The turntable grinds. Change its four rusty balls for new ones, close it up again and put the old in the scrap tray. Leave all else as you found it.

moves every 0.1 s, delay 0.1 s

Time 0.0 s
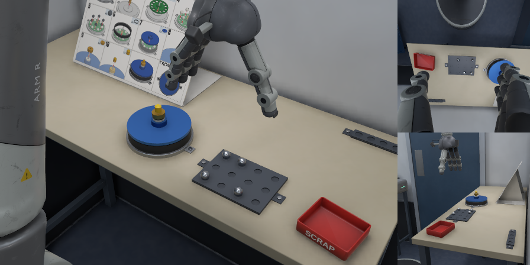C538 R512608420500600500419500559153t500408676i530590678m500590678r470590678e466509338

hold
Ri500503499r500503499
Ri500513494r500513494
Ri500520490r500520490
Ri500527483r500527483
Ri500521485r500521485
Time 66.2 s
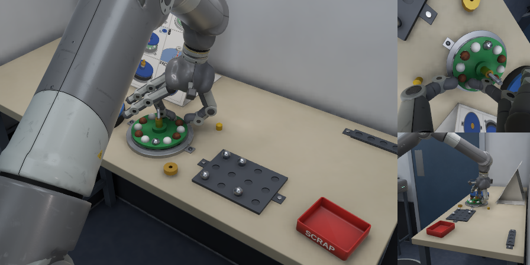C538 R490667476478597500403478502021t500476657i530624658m500520659r470624658e480552393

R500503500501500500500
R500501500m500501501
hold
Rt500499501
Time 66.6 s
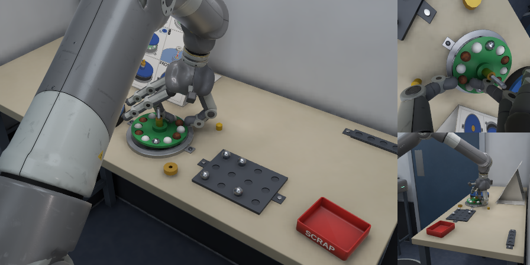C538 R490668476478597501403478502023t500476657i530624657m500522660r470625657e481553393

Rt500504501m500496500
Rm500495500
Rt500505500m500495500
Rt500504500m500495500
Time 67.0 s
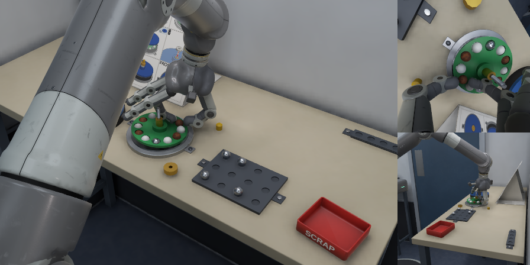C538 R490668477478598501403478502017t500479658i530624657m500519660r470625657e481553393

Rt500503500m500495500
Rt500498500m500495500
Rt500500499i500499501m500497498r500499501
Rt500502498i500494505m500495496r500494505
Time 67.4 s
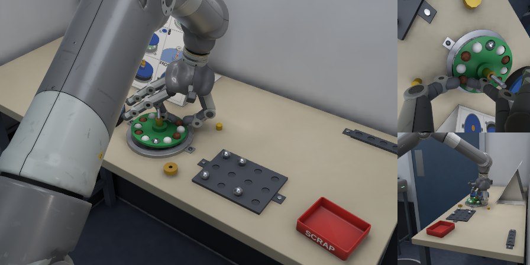C538 R490668477478597501403478502013t500479658i530624657m500515661r470625657e481553393

Rt500505497i500493506m500493495r500493506
Ri500492506r500492506
Rt500506497i500492506m500492496r500492506
Ri500492506r500492506
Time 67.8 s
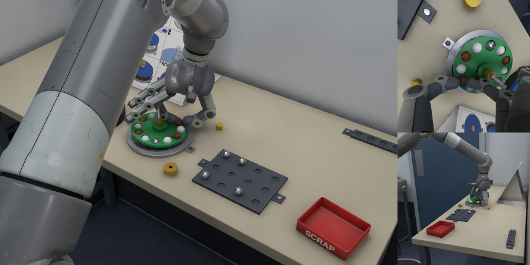C538 R490668477478598501403478502013t500480657i530617663m500515660r470617663e481553393

Ri500492505r500492505
R500499500i500492505r500492505
R500496500i500492505r500492505
R500492500i500492505r500492505
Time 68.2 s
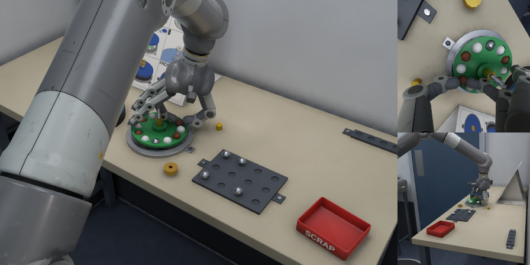C538 R490668477478598501403478502012t500480658i530607670m500515660r470607670e481553393

R500490500i500492504r500492504
R500489500i500493503r500492504
R500488500
R500487500i500496502r500496502
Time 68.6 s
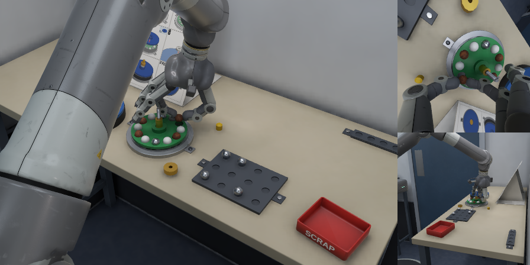C538 R490664477478598501403478502012t500480658i530597675m500515660r470597675e480551392

R500492500
hold
R500500500
hold
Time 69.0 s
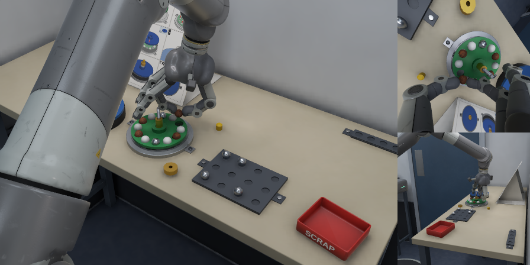C538 R490661477478597501403478502012t500480658i530594676m500515660r470595676e480550391

hold
hold
R502488498500502500500
R506477494500503500500
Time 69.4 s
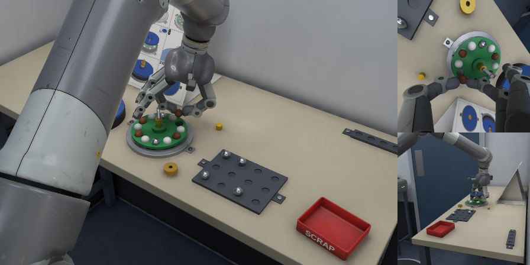C538 R490661476478597501403478502012t500480658i530594677m500515660r470595676e480550391

R518477483500505500500
R530486472499507500500
R537494466499509500500e509481480
R539499464500510500500e509483480
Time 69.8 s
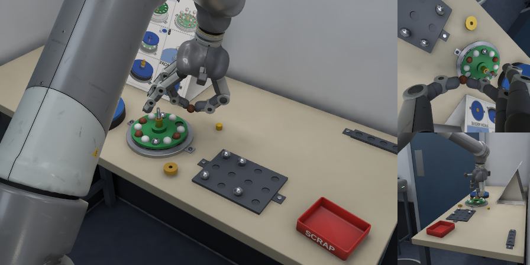C538 R499652468478598503403478511012t500480658i530594677m500515659r470595676e482542385

R539502463500510499500
R540503463499511499500
R540504463499512499500
R539504463499512499500
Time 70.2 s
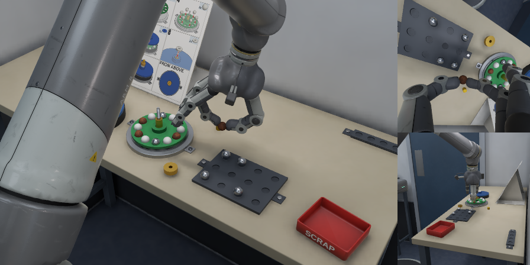C538 R517653451480598506406479528012t500480658i530594677m500515659r470595676e486535376

R539503463499513499500
R540503463499513499500
R539503463500512499500e510495487
R539503463499512499500
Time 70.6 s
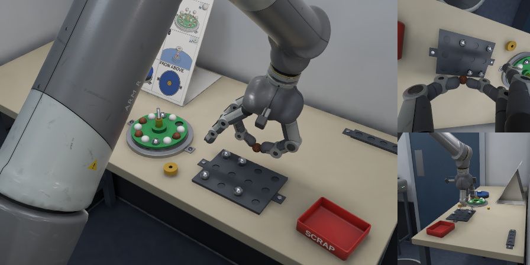C538 R534655435483598509413481546012t500480658i530594677m500515659r470595676e492532368

R539503464499512499500
R540504464499511499500
R539504463499510499500
R538504464500509499500
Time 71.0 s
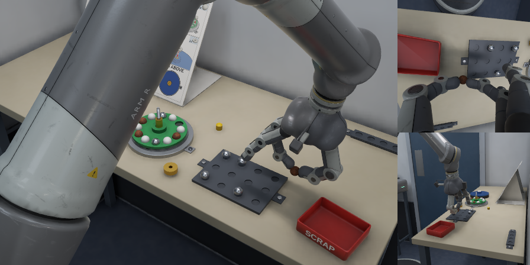C538 R552657418486598511422482560012t500480658i530594677m500515659r470595676e498531362

R534505468500507499500
R529507473499505500500e513506495
R519509482499504500500e510507499
R511509490e507505500
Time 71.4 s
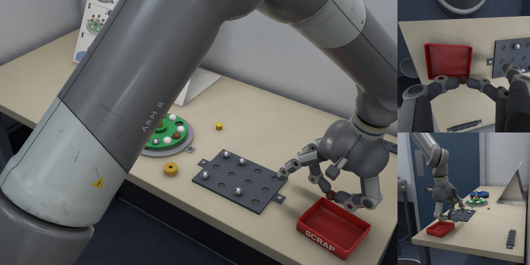C538 R566659405487598512429483568012t500480658i530594677m500515659r470595676e505533358

R504506496e503503501
R501502499500500499500e500501500
Re499500500
R500499500
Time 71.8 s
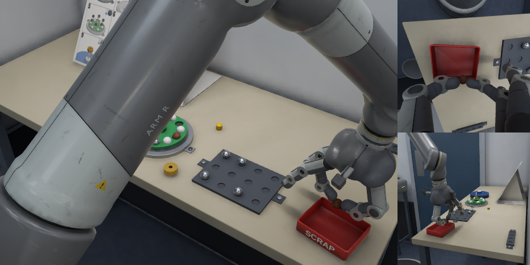C538 R568662403488599512430483569012t500480658i530594677m500515660r470595676e507534358

hold
Rm500493497
R497500497
R491500491
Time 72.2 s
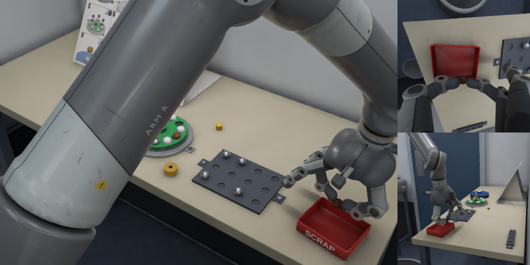C538 R568662403488599512430483569012t500480658i530594677m500515660r470595676e506534358

R487499487
R486499485
R487501486
R487503486500500501500
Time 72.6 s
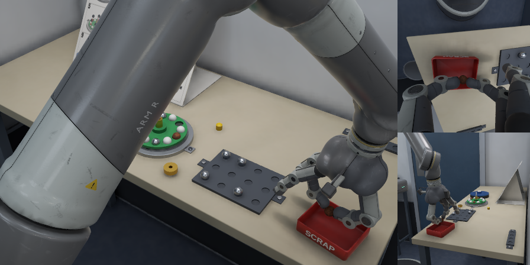C538 R562662397488599512430483569012t500480658i530594677m500515660r470595676e504530355

R490506489
R495512494
R498514499
R499512500
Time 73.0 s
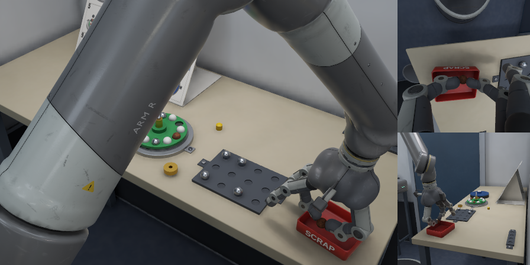C538 R559666394487598512430483569012t500480658i530594677m500515660r470595676e503529353

R500507500
R500503500
hold
hold
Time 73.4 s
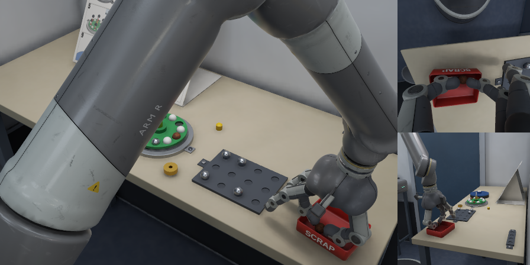C538 R559668394487598512430483569012t500480658i530594677m500515660r470595676e505531354

hold
Rt500503498m500496498
R500501500t500500501m500499500
Rt500498500m500502500
R500501500t500497500m500503500
R500501500t500493500i500510495m500509500r500510495
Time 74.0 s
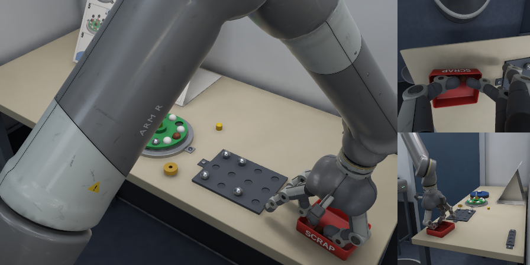C538 R559669394487598512430483569014t500479658i530594677m500516660r470595676e505531354

Rt500495500i500517491r500517491
R500495500i500520488r500517490
R498489501i500516489r500516489
R494486504i500514490r500514490
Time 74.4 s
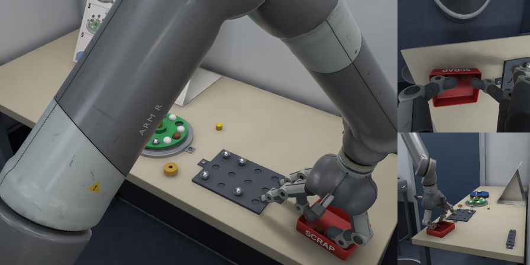C538 R559667394487598512430483569027t500474658i530612667m500524660r470611667e505530354

R489486508i500510492r500511492
R479488515500499500500r500506495e483491504
R470490522500497500500e479491507
R463494528500496500500r500502498
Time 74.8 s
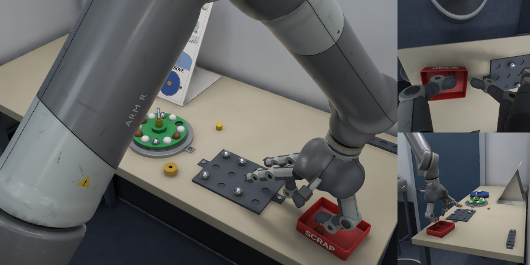C538 R552662399487598512429483568028t500473658i530623658m500524660r470623659e499527354

R460496531500496500500i500501499
R458498531500496500500
R459499530500496500500
R464502526500497501500
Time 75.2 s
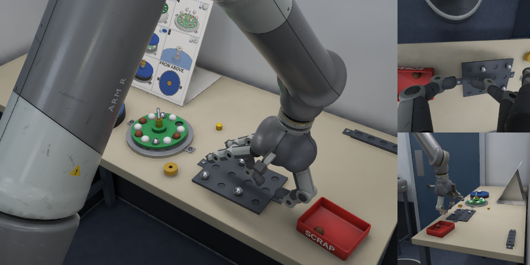C538 R534660413487599511425483564028t500473658i530624657m500524660r470623659e490524357

R471504521500497501500
R481507515
R489509508
R496506503
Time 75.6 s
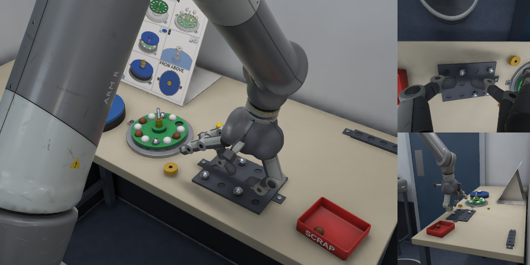C538 R523663421486599510423483561028t500473658i530625657m500524660r470623659e486524361

hold
hold
hold
R500506500
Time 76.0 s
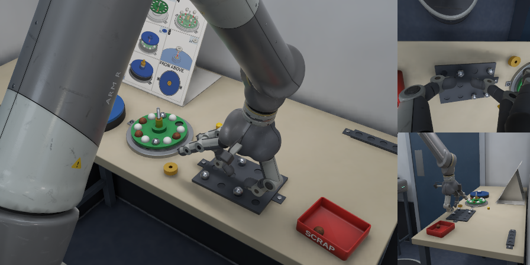C538 R522664421486598511423482561028t500473658i530625657m500524660r470623659e486525362

R500512499
R500514499
R500512499
R500509499
